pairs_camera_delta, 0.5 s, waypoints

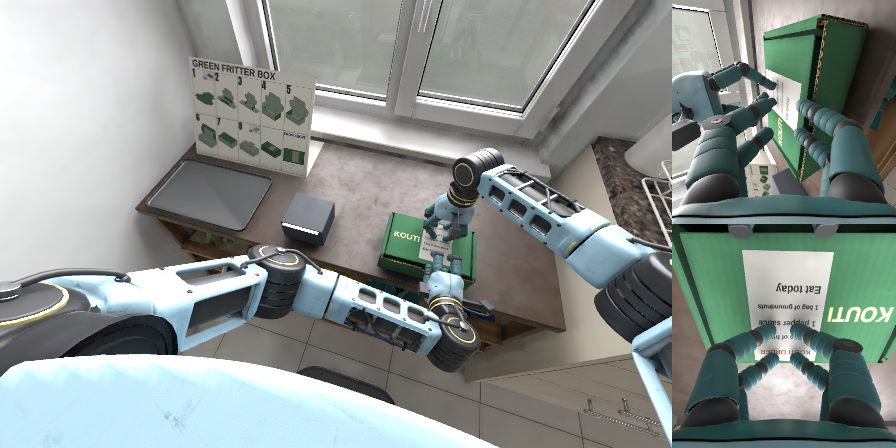R 271 18 696, 0 55 83, -96 -24 16, 14, tips 18 -15 129, 19 14 129, -19 15 128, -19 -14 128. L 239 93 623, 25 -44 86, -13 87 48, 23, tips 19 20 131, 19 -20 131, -19 -20 131, -19 20 131. Base. Head 17 56. Camera 1408, 0 -56 -83

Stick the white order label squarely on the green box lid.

R: position x=-1 y=+8 z=+1 rotation rx=-0.6 ry=+0.0 rz=+0.1 grip=+9 thumb thumb_x=+0 thumb_y=-4 thumb_z=+1 index index_x=+0 index_y=+5 index_z=+1 middle middle_x=+0 middle_y=+4 middle_z=+2 ring ring_x=+0 ring_y=-6 ring_z=+2 | L: position x=-61 y=-23 z=-7 rotation rx=-1.6 ry=-1.1 rz=+2.1 grip=+2 thumb thumb_x=+0 thumb_y=+1 thumb_z=+0 index index_x=+0 index_y=+0 index_z=+0 middle middle_x=+0 middle_y=+0 middle_z=+0 ring ring_x=+0 ring_y=+1 ring_z=+0 | base forward=+0 left=+0 turn_left=+0.0
